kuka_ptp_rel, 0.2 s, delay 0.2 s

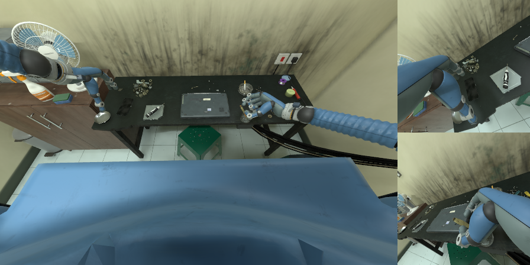R joints 43 68 103 94 -3 -20 -47, 629 -291 858, -1 87 -50, 100 2 2, 21, tips 29 42 176, 31 107 179, 11 70 119, -19 64 106. L joints 141 47 1 111 44 16 -89, 652 500 956, 0 0 -100, -100 0 0, 146, tips 26 11 198, 42 -161 200, 11 -161 200, -18 -64 106. Torso joints 339. Camera 87 -2 1487, 51 -1 -86, -2 -100 0

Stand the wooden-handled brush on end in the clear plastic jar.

R: PTP_REL {A1 5.74, A2 0.41, A3 -6.33, A4 2.51, A5 -3.80, A6 4.62, A7 2.44}
R: GRIP(19.9)
L: GRIP(145.6)
